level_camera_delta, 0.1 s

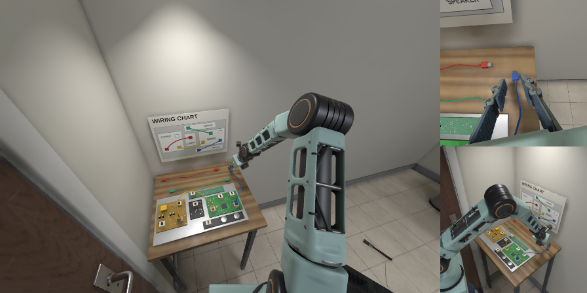R 81 641 648, -20 85 48, 88 -6 47, 34. Base. Camera 718, 0 60 80, 100 0 0

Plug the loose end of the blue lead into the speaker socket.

R499514508506511508500 B500500500
